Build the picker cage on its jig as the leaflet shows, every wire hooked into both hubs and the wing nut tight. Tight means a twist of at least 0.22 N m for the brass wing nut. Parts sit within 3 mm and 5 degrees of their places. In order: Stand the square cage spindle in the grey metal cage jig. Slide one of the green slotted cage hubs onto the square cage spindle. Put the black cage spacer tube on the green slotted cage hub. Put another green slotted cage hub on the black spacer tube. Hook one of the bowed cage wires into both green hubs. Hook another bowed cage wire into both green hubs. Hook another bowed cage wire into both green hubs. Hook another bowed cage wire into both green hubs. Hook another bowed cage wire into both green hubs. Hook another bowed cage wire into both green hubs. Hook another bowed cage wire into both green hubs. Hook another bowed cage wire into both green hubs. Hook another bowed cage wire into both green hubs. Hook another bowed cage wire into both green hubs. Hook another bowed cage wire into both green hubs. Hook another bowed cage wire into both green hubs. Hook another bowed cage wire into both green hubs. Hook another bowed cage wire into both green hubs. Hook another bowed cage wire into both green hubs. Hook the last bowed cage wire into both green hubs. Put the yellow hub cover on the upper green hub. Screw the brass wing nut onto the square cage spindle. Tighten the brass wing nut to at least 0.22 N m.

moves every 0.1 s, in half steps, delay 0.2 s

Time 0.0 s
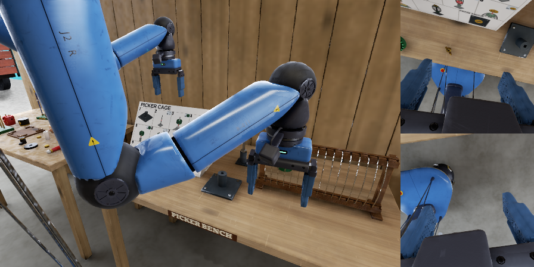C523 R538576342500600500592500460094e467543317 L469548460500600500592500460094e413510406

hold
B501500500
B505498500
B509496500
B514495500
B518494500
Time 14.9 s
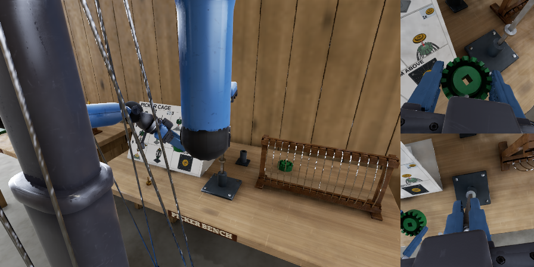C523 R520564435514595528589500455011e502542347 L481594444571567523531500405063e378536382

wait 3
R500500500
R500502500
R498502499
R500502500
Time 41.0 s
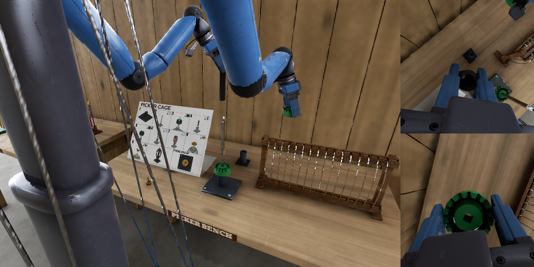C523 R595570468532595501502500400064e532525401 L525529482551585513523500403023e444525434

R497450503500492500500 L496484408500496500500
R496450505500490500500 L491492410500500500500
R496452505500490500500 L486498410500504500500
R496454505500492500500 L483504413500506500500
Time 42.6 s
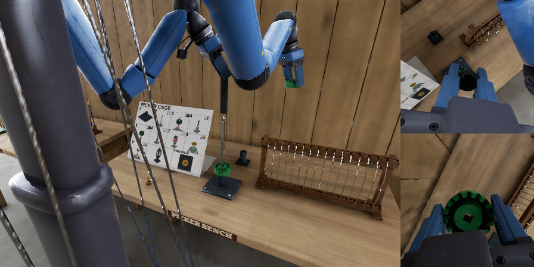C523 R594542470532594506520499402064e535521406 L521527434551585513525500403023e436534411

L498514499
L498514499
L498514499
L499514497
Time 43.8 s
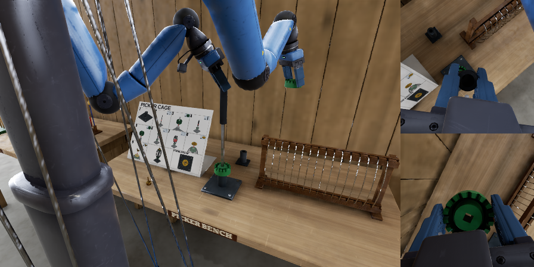C523 R594543470532594506520500402064e535521406 L520538433551585513525500403023e429537409

hold
hold
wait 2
L498510499
L498522499
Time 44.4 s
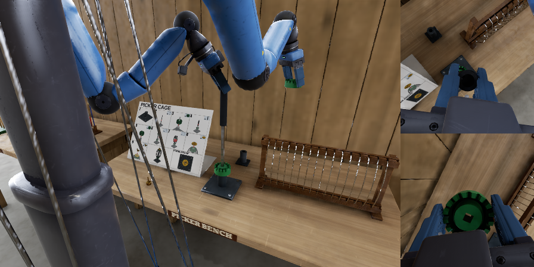C523 R594543470532594506520500402064e535521406 L521539434551585513525500403023e428537409

L498532499
L498540499
L498542499
L499542497
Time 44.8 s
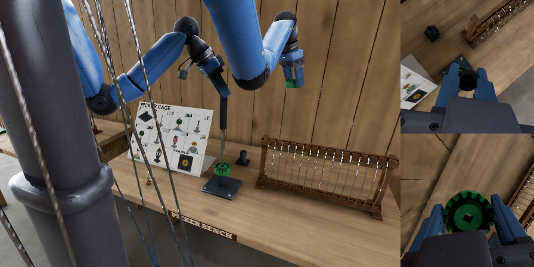C523 R594543470532594506520500402064e535521406 L520543434551585513525500403023e426538408

L500542500
L500540500
L498542499
L498542499
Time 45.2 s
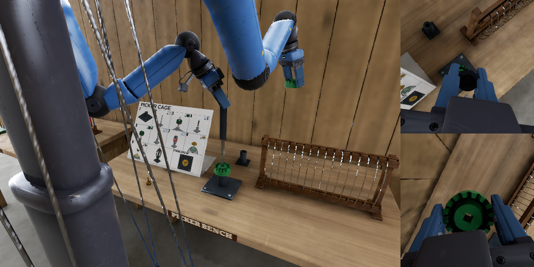C523 R594543470532594506520500402064e535521406 L520553433551585513525500403023e421539407

L498542499
L498542499
L498542499
L499544497
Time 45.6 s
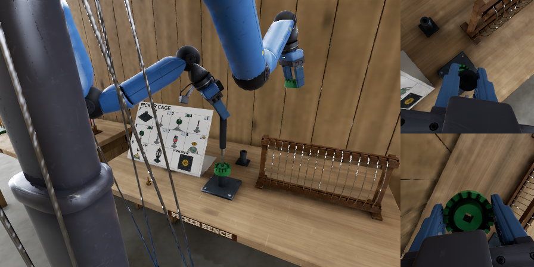C523 R594543470532594506520500402064e535521406 L520563433551585513525500403023e417539406

L501542498
L501540498
L500536500
L500528500
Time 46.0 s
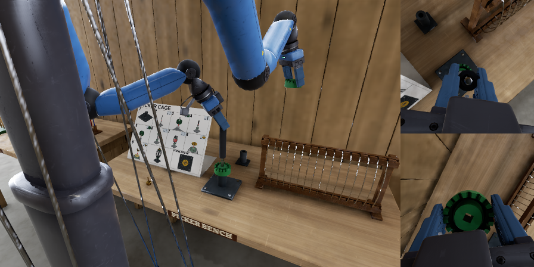C523 R594543470532594506520500402064e535521406 L520573433551585513525500403023e415540405

L500518500
L498512499
L498508499
L498506499
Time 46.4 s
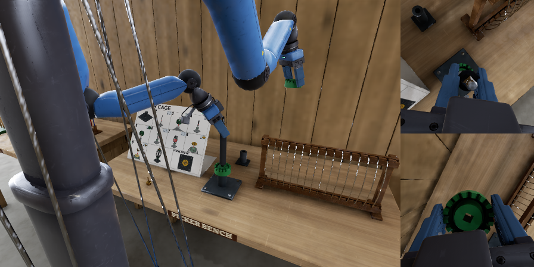C523 R594543470532594506520500402064e535521406 L521579433551585513525500403023e414540405

L500506500
L501508498
hold
hold
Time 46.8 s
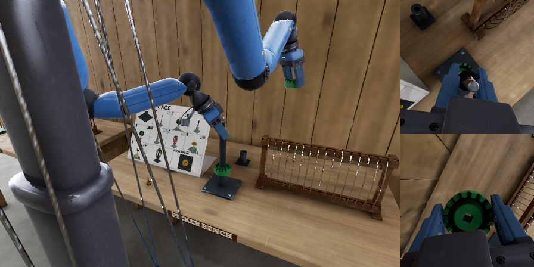C523 R594543470532594506520500402064e535521406 L520581433551585513525500403023e414540405

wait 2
L500500500500500500540
L500500500500500500540
L500500500498500499540
L500500500498500499540
L500500500500500500540
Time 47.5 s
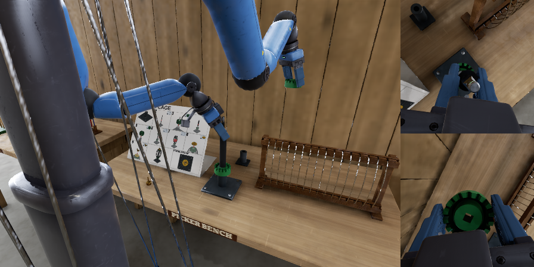C523 R594543470532594506520500402064e535521406 L521582433551585514525500403023e413540405

L500500500500500500540
L500500500500500500536
hold
L498498499
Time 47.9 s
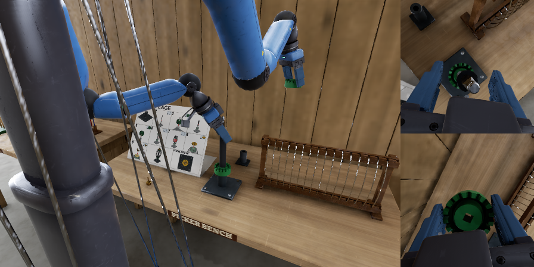C523 R594543470532594506520500402064e535521406 L521582433552585513525500403072e413540405

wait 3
L500498500
hold
R496498499500498500500 L496496500
R489498496500494500500 L490494498
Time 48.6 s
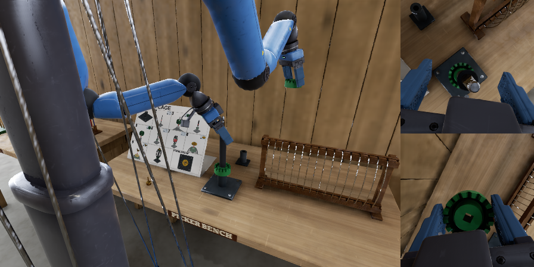C523 R594543470532594506520500402064e535521406 L520582433552585513525500403094e413540405

R481500493500488500500 L481490494
R474500490500482500500 L470486490
R465502486500478500500 L461484489
R457502483500472500500 L458480492500502500500
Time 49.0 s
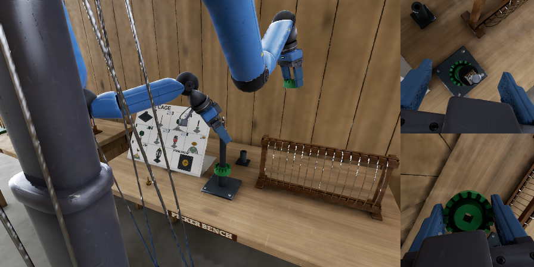C523 R592543469532594508525500403064e533522405 L518580433552585513525500403094e411540404

R452504481499468502500 L451478498500506500500
R450504480499466502500 L444480506501510498500
R450504480500466500500 L438480516500516494500
R450504480500466500500 L433480527499522493500
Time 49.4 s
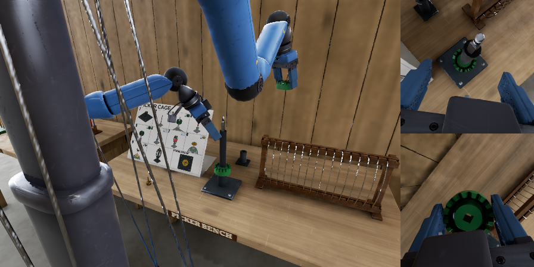C523 R583543466529595514545500411064e528528399 L509576431552585512523500403094e403540402

R449504477499466502500 L431480533499526493500
R449504477499464502500 L430482535501526492500
R448504479500464500500 L432482535501526492500
R449504477500466500500 L432482535501526492500
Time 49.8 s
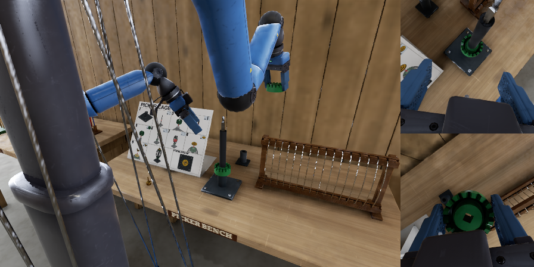C523 R571544461524595522567500426064e523532391 L494572437557582503507498400094e393539395

R449506477499466502500 L430480535501528492500
R446506478499466502500 L431480533500526494500
R446504478500466500500 L438484531500524494500
R448504479500464500500 L448488529500520496500
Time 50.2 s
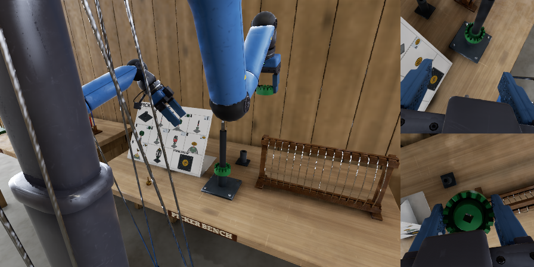C523 R559545456517595527585500447064e517536383 L478567444563577490486499401094e393538388

R446506478500464500500 L459490522499514497500
R441506474499466502500 L473492515499510497500
R436508470499466502500 L486496509500506500500
R432512464500466500500
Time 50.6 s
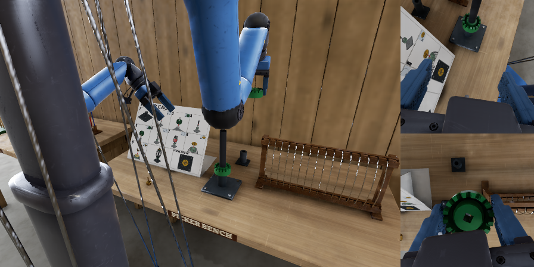C523 R547547451509595531596500472064e512538376 L466564450564574481471500404094e399539389

R432514460500470500500 L498500499
R432514460500472500500 L498500499500500500500
R437516464499474502500
R445518470499480502500
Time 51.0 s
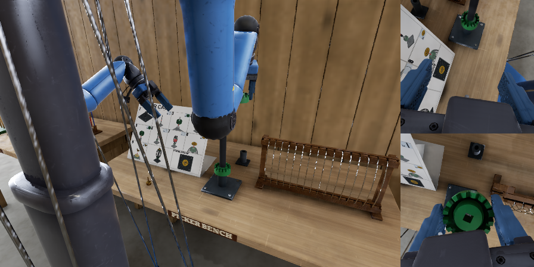C523 R533549443501595532600500497064e506540365 L464563451564574479469500405094e400539391

R458516477500488500500
R472514484500494500500
R484510491
hold
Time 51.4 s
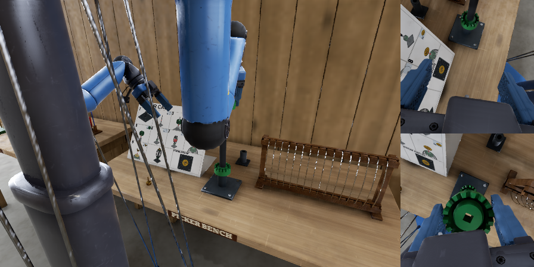C523 R520553436496595532599500512064e502540354 L464563451564574479469500405094e400539391

hold
hold
R500506500
R501512498
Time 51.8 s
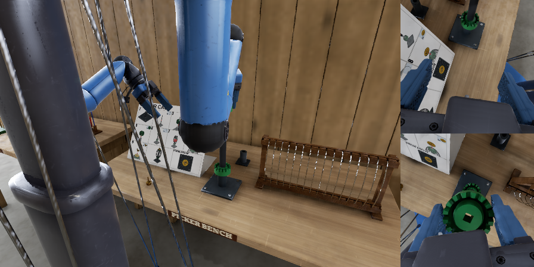C523 R518554435496595532599500513064e501540351 L464564451564574479469500405094e400539391

R501514498500498500500
R501516498 L501498498
R501516498
R500514500
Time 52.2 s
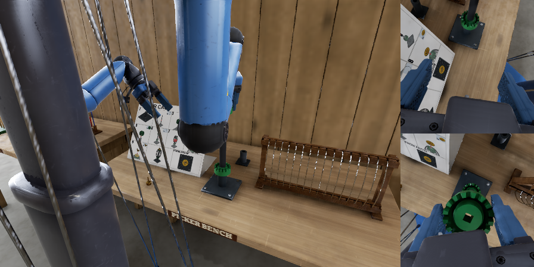C523 R518556435496595532599500514064e501540350 L464564451564574479469500405094e400539391

R500514500
R499514502
R499512502
R498512499
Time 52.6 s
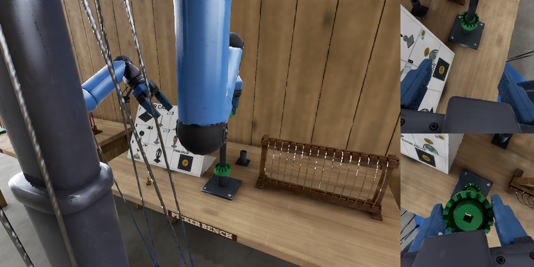C523 R518560435496595532599500514064e500539348 L464563451564574479469500405094e400539391

R499512497
R501510498
R500508500
R500506500
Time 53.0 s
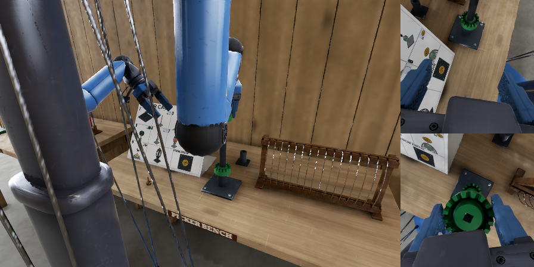C523 R518563435496595532599500514064e500539346 L464563451564574479469500405094e400539391

R500506500
R500506500
R500504500
R500504500
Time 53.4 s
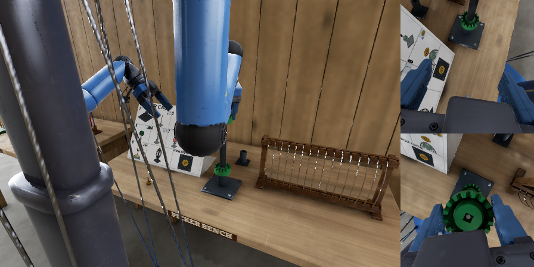C523 R518565435496595532599500514064e499539346 L464563451564574479469500405094e400539391

R500506500
R501506498
R501504498
hold
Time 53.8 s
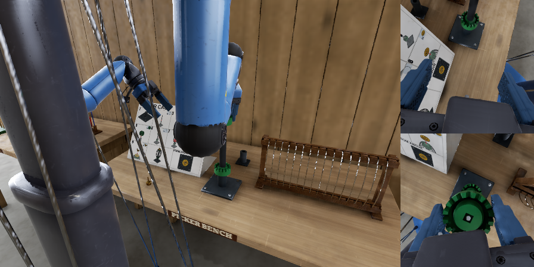C523 R518566435496595532599500514064e499539345 L464563451564574479469500405094e400539391

hold
hold
R500504500
R501510498
R500514500
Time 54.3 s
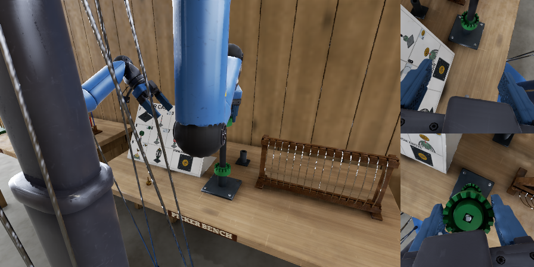C523 R518567435496595532599500514064e499539345 L464563451564574479469500405094e400539391

R500514500
R498512499
R498510499
R500510500
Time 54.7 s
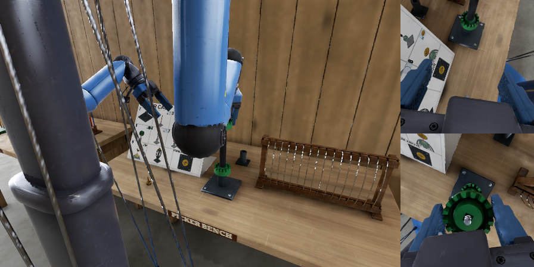C523 R519570435496595532599500514064e499539344 L464563451564574479469500405094e400539391

R500508500
R501504498
R501504498
R500506500
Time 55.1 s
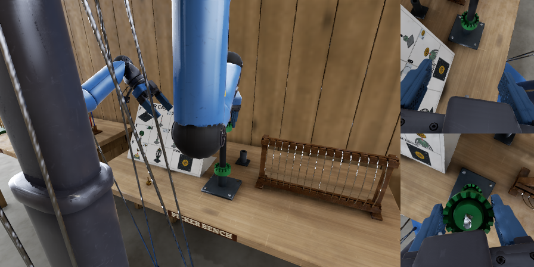C523 R518572435496595532599500514064e498539343 L464563451564574479469500405094e400539391

R500506500
hold
hold
R500500500500500500518
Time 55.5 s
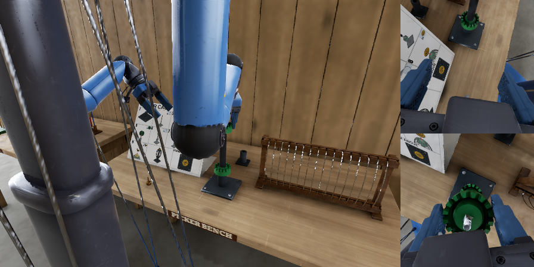C523 R518573435496595532599500514064e498538343 L464563451564574479469500405094e400539391

hold
hold
hold
hold
hold
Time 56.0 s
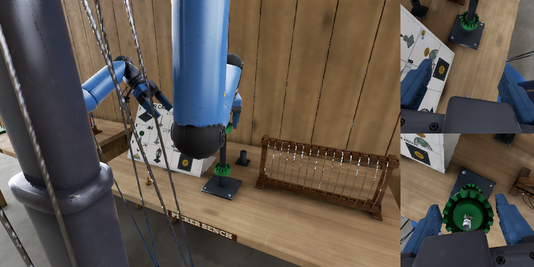C523 R518573435496595532599500514082e498538343 L464563451564574479469500405094e400539391

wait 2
R500498500
hold
R500496496
R500494489
R503490477
R504488467
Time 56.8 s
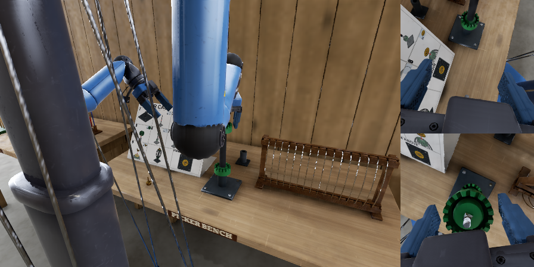C523 R518573434496595532599500514082e498538342 L464563451564574479469500405094e400539391

R507486462
R508486458
R515492457496506500500
R526500457491514501500
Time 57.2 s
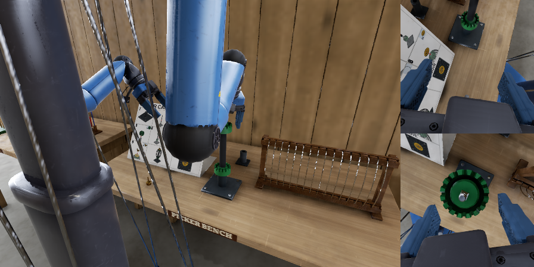C523 R520570427496595532599500514082e495537338 L464563451564574479469500405094e400539391

R538510459489522500500
R547518463487528501500
R554522468485530500500
R556524473483532500500
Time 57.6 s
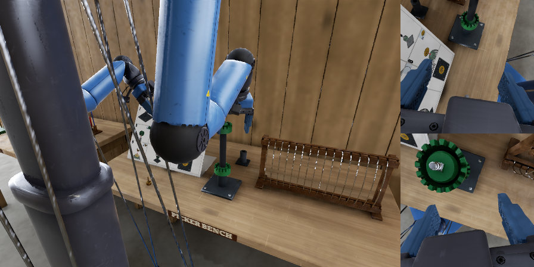C523 R526571417499596526600501501082e490536335 L464563451564574479469500405094e400539391

R555526481482532501500
R558528495484528502500
R557530508484526502500
R553530517486524503500
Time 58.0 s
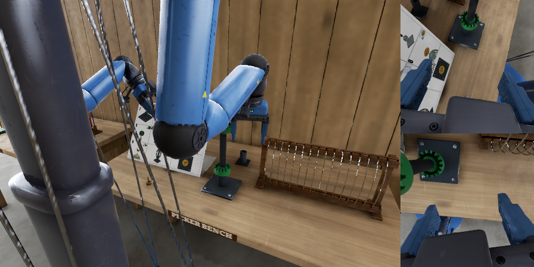C523 R539577413502599514597501477082e490537341 L464563451564574479469500405094e400539391

R550528520488520502500
R546524520490516503500
R535518516492514503500
R523512512495510502500
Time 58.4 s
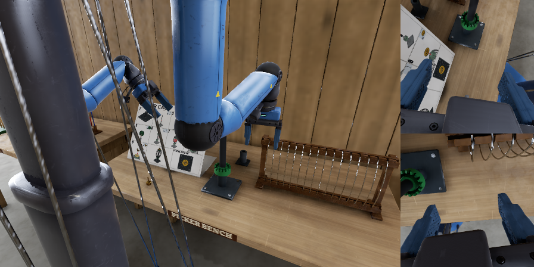C523 R551583416501600504592501461082e498540353 L464563451564574479469500405094e400539391

R512508507498506499500
R503502503498502499500
hold
hold
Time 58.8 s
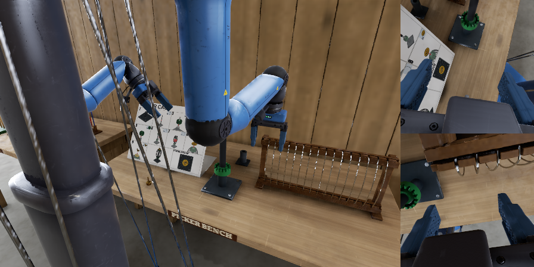C523 R555586418500600500589500455082e503540359 L464563451564574479469500405094e400539391

R500500500
R500504500500500500460
R500510500500500500460
R500514500500500500460
R500516500
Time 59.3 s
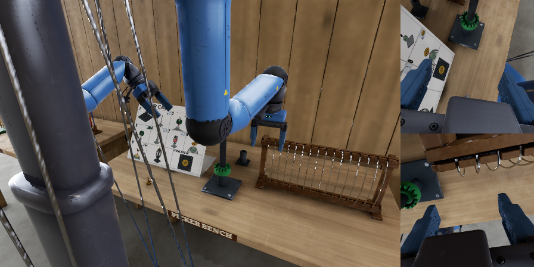C523 R555586419500600499589500455082e503540359 L464563451564574479469500405094e400539391

R500516500501500498460
R500514500503500499460
R498514499502500501463
R497516501500500500500
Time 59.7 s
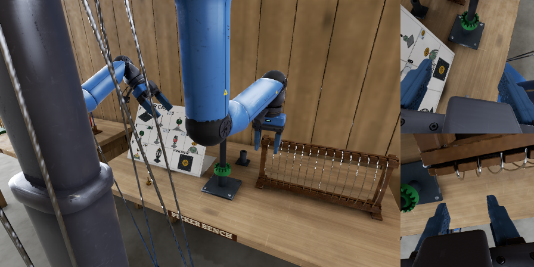C523 R555590419500600500589500455046e503540359 L464563451564574479469500405094e400539391

R497516501
R499516502
R501518503
R503518503
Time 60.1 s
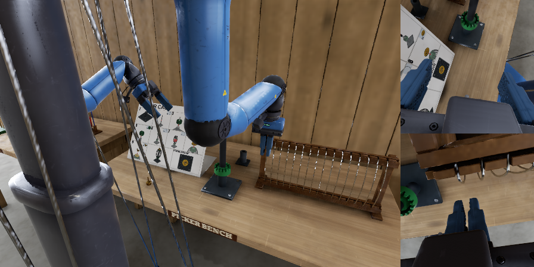C523 R555593419500600500589500455009e503540359 L464563451564574479469500405094e400539391

R504518506
R503518508
R503518508
R503518508
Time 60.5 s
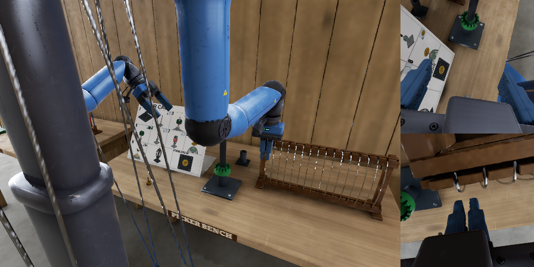C523 R555598420500600500589500455009e503540359 L464563451564574479469500405094e400539391

R503516508
R505512509
R503510508
R503506508
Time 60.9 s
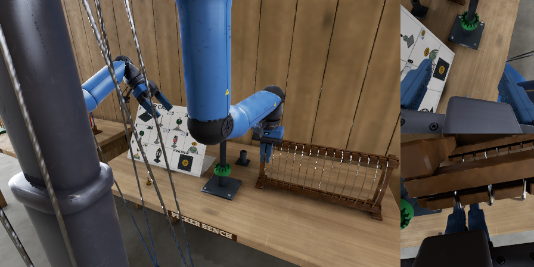C523 R556602422500600500589500455009e504540361 L464563451564574479469500405094e400539391

R502504505
R501502503
hold
hold
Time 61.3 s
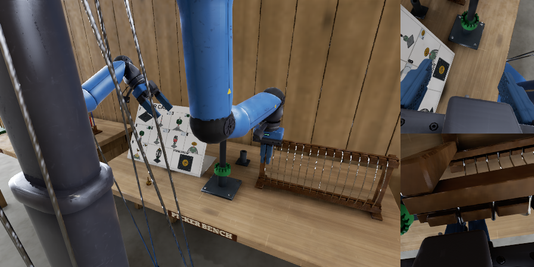C523 R557603423500600500589500455009e506540362 L464563451564574479469500405094e400539391

R500498500500500500491
R501500498
hold
R501500498
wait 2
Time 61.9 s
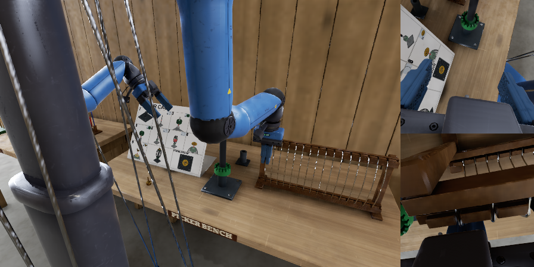C523 R557604423500600500589500455002e505540362 L464563451564574479469500405094e400539391

hold
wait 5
R501490503
R501482503
R501480503
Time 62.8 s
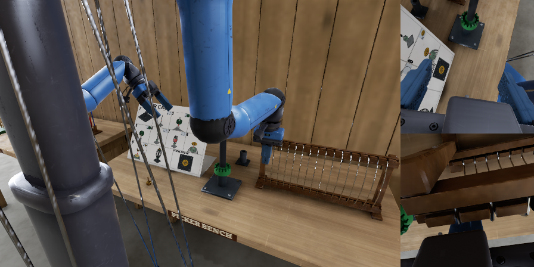C523 R557604423500600500589500455002e506540362 L464563451564574479469500405094e400539391

R501480503
R501480503
R498482499
R492486488
